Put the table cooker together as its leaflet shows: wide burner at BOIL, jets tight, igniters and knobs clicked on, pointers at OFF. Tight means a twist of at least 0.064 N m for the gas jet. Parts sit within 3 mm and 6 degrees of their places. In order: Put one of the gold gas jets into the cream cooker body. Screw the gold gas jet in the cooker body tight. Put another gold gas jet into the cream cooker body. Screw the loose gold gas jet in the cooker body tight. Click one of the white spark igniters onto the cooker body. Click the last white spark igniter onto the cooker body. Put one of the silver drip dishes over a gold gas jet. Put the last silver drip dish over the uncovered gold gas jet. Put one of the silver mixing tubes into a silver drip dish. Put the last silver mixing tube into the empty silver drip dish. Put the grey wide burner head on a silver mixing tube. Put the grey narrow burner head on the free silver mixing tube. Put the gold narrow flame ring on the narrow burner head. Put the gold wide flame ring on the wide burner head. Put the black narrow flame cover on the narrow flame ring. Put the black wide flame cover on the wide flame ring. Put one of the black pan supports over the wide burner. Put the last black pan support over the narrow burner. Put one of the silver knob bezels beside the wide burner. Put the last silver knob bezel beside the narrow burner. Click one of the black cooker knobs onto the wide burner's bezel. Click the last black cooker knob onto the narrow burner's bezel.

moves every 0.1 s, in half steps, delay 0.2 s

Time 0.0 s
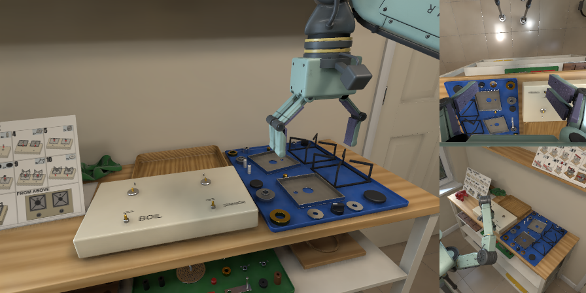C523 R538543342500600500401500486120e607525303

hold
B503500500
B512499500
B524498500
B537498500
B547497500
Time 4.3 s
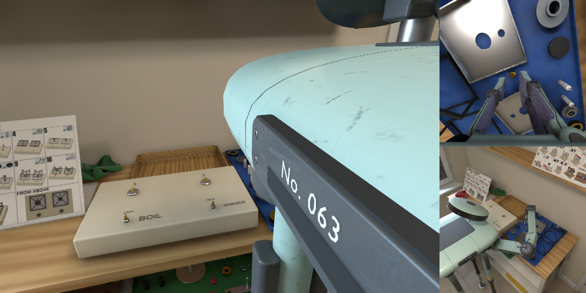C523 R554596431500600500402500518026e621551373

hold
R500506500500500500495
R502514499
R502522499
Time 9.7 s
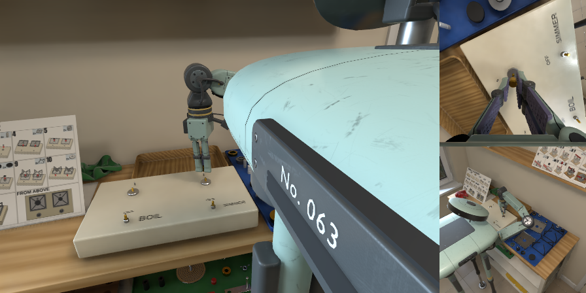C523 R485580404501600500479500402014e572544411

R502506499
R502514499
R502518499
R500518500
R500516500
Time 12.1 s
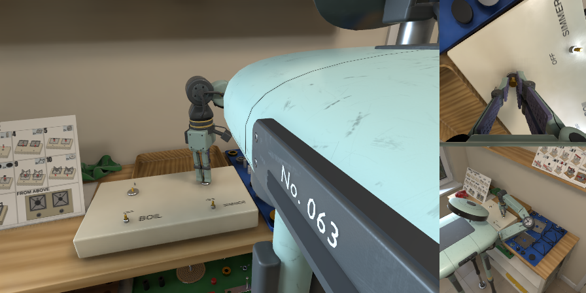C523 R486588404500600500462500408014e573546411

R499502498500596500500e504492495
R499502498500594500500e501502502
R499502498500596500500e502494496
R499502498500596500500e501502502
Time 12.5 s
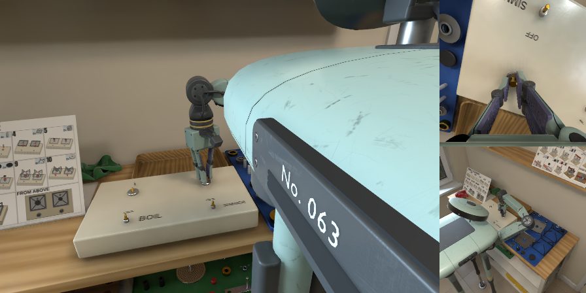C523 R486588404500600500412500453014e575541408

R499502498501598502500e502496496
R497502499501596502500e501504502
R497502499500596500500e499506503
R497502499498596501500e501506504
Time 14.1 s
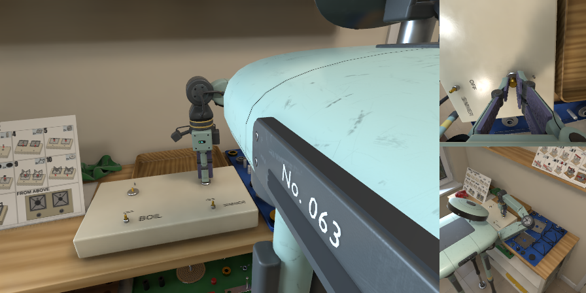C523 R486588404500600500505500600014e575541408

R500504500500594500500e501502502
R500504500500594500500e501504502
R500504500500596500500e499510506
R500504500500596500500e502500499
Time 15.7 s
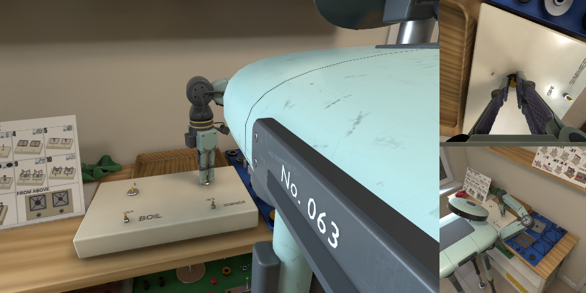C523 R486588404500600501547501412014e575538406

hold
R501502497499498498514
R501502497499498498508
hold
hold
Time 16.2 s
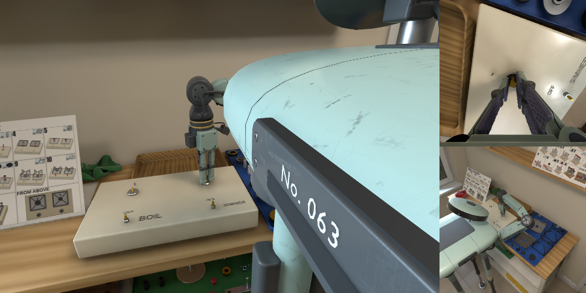C523 R486589404500600500546500411015e575538406

R501500502500492500500
R501500502500456500500
R498500501500416500500
R498500501500394500500e489556530
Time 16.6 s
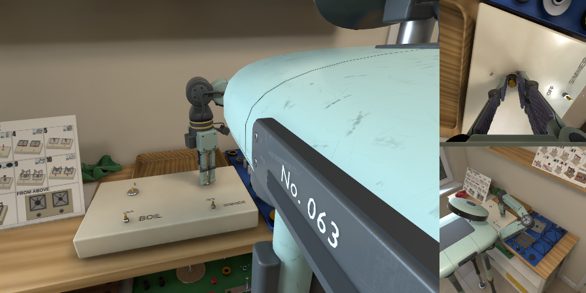C523 R486589404500600500549500413022e575538406

R500500500500392500500
R500500500500388500500e495526513
R500500500500388500500e498508504
R500500500500390500500e500498500
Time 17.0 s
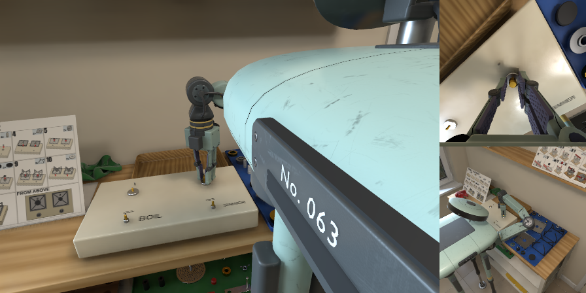C523 R486589404500600500593500463022e573548412

R500502500500390500500e497506502
R500500500500390500500e498502501
R499500498500390500500e499498498
R500500500500390500500e500500500
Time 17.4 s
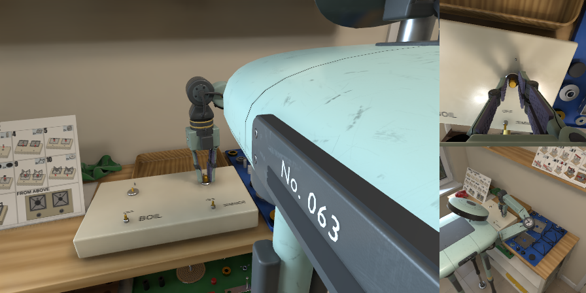C523 R486589404500600500591500542022e573549412

R500500500500392500500e502496499
R500500500500392500500e500498500
R500500500500390500500e501496497
R500500500500390500500e499508503
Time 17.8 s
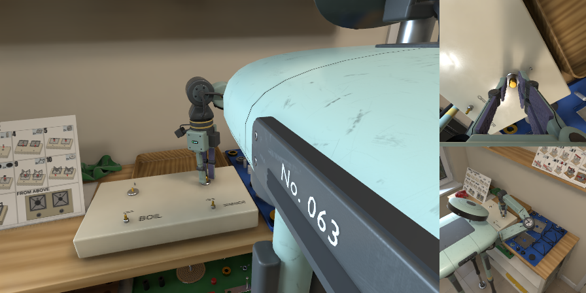C523 R486589404500600500533500594022e573549412

R500500500500390500500e501504502
R500500500500392500500e502496499
R501500502500392500500e500500500
R500500500500390500500e502496499
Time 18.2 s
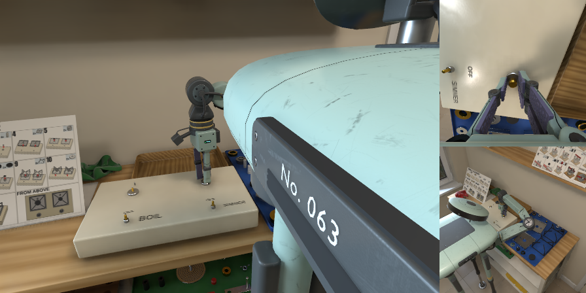C523 R486589404500600500455500589022e573550412

R500502500500388500500e500500500
R500500500500390500500e501498497
R500500500500388500500e497508502
R500498500500390500500e498502501
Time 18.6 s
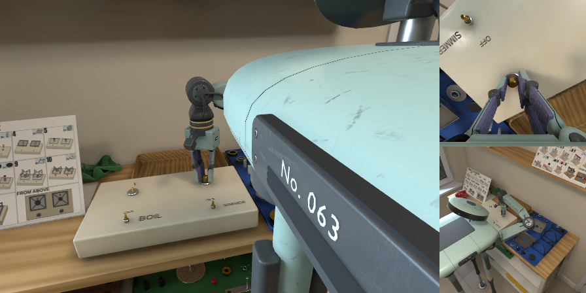C523 R486589404500600500405500530022e573549412

R500500500500392500500e502496499
R500500500500390500500e500500500
R500500500500392500500e501496497
R500500500500390500500e498506504
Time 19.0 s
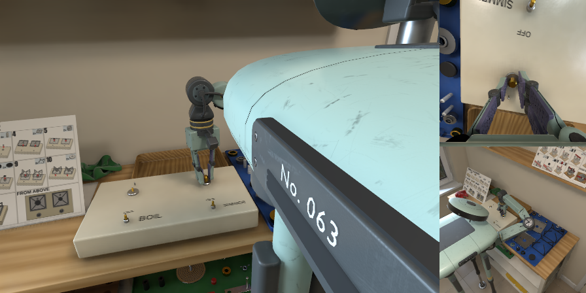C523 R486589404500600500413500451022e573549412

R500500500500396500500e491524511
R500502500500434500500
R500502500500474500500
hold
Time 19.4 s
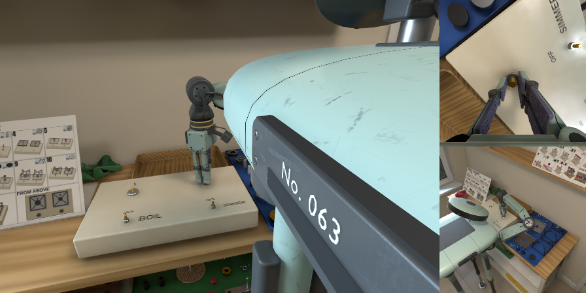C523 R486588404500600500472500404022e572551413

R500500500500500500489
hold
R500500500
hold
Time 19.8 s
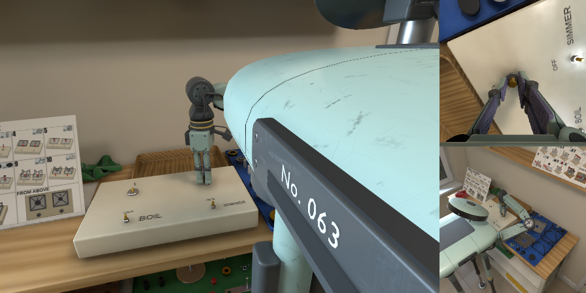C523 R486589404500600500483500401020e572553414

hold
R499498498500500500496
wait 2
R499500498500546500500
R499500498500590500500
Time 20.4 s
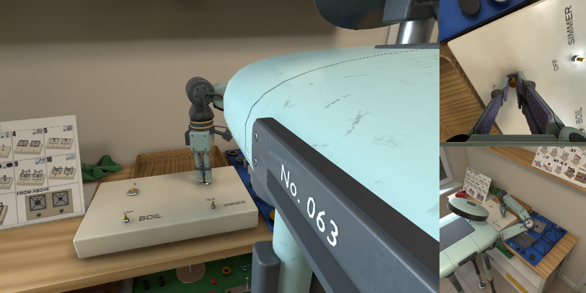C523 R486589404500600500483500401014e572553414

R499500498500608500500
R499500498500612500500e514444474
R499500498500610500500e510450476
R499500498500608500500e504476488
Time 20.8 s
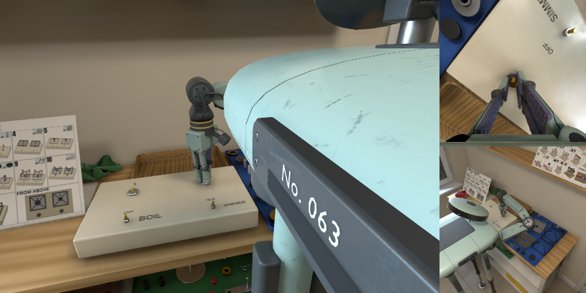C523 R486589404500600500437500422014e574547411

R499500498500610500500e501498497
R499500498500610500500e501496497
R499500498500610500500e501502502
R499500498501608502500e499510506
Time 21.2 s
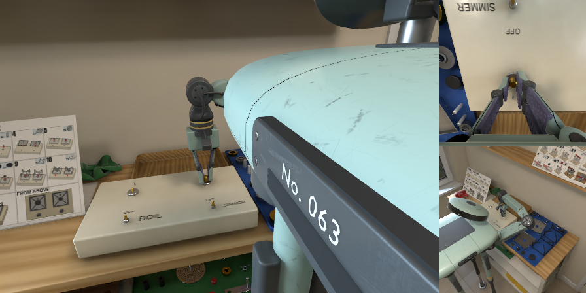C523 R486589404500600500400500492014e575541408

R497500499501610502500e501504502
R497500499498608501500e499504503
R498500501498610501500e502500499
R498498501501610502500e502500499
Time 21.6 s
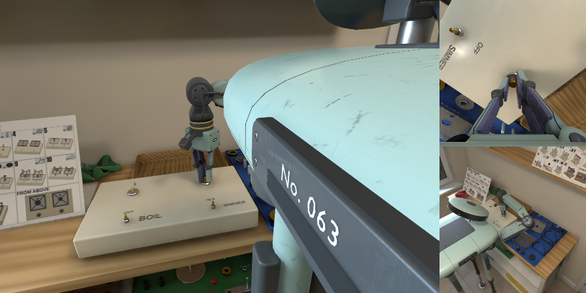C523 R486589404500600500425500566014e575541408

R498498501501610502500e501504502
R498500501500610500500e502498499
R498500501500610500500e500500500
R498500501500610500500e502498499
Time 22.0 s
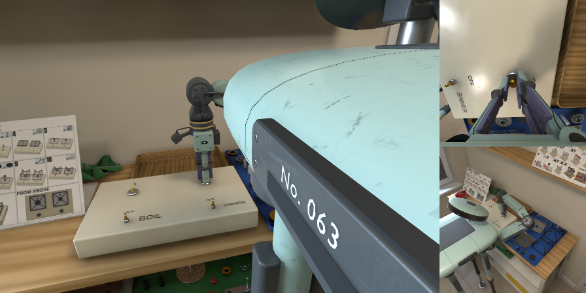C523 R486589404500600500495500600014e575541408

R500500500500610500500e500500500
R500500500502610499500e501502502
R500500500502612499500e501496497
R500500500500612500500e500500500
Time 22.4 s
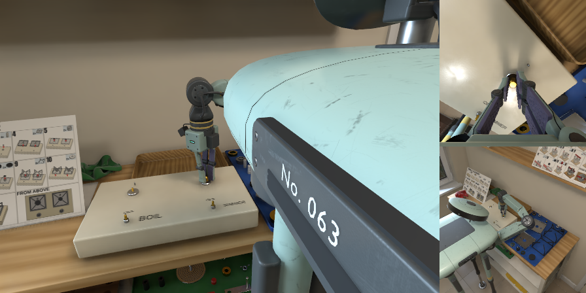C523 R486589404500600500568500573014e575540408

R500500500500608500500e502498499
R500500500500610500500e500500500
R500500500500612500500e499508506
R500500500500610500500e501496497
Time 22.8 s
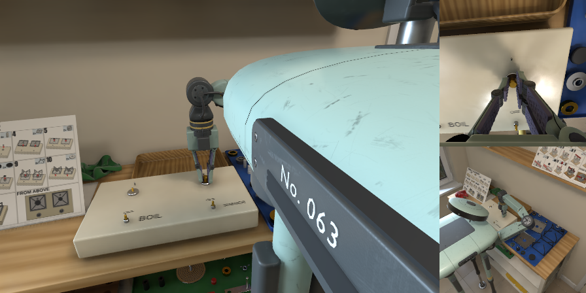C523 R486589404500600500600500502014e575540408

R500500500500608500500e503488493
R500500500500600500500e501488494
R500500500500564500500e499490496
Re501496497
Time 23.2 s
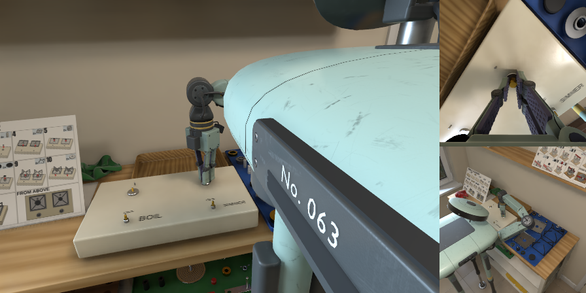C523 R486589404500600500570500429014e575540407

R500500500500504500500
hold
hold
hold
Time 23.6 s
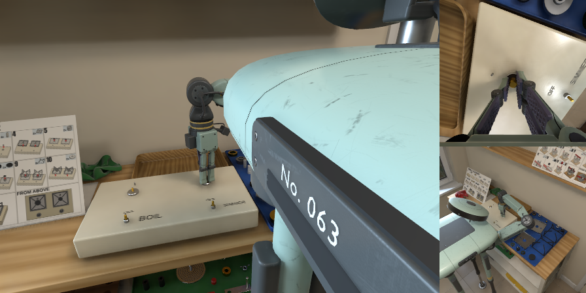C523 R486589404500600500547500412014e576539407

R499498498500500500515
R499498498500500500508
hold
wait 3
R501500502499492498500
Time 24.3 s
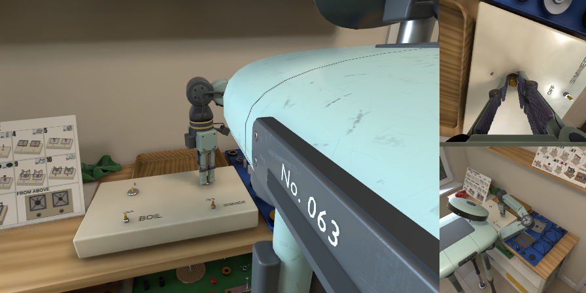C523 R485589404500600500547500412022e575538407

R501500502500456500500
R500500500500416500500
R502502499500394500500e488554528
R500502500500390500500e485556527
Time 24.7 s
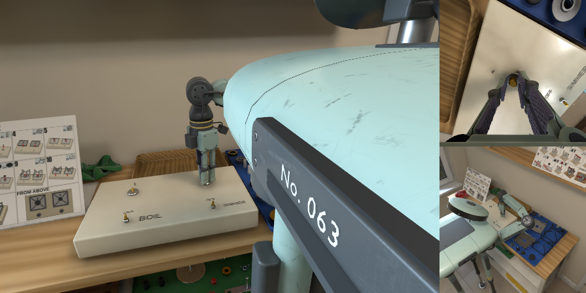C523 R486589404500600500564500423022e575540408

R500500500500390500500e492526513
R500500500502392499500e497506502
R500500500502390499500e499496498
R500500500500390500500e501494497
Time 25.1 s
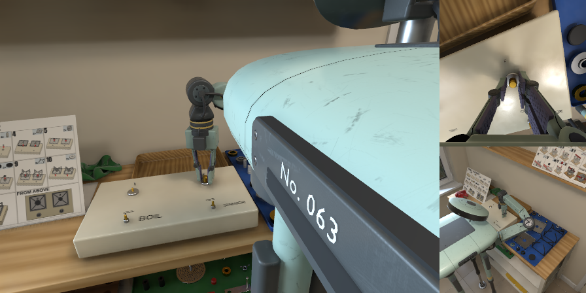C523 R486589404500600500600500493022e573549412

R500498500500390500500e500500500
R500500500500390500500e501504502
R500502500500388500500e498506504
R500500500500390500500e502496499
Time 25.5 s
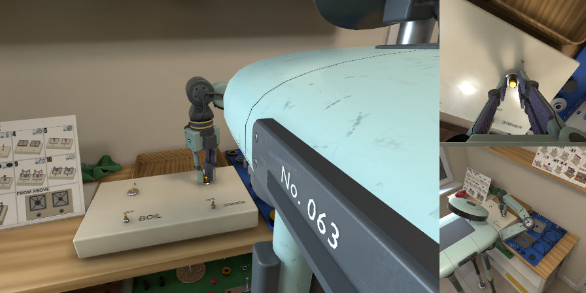C523 R486589404500600500574500567022e573549412

R500500500500390500500e500498500
R500500500500390500500e501498497
R500500500500388500500e501496497
R500500500500388500500e500502500
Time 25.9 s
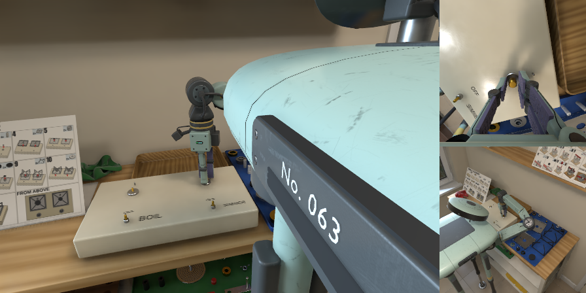C523 R486589404500600500504500600022e573549412

R500498500500390500500e498502501
R500500500500390500500e498506504
R500500500500390500500e502496499
R500502500500390500500e500498500
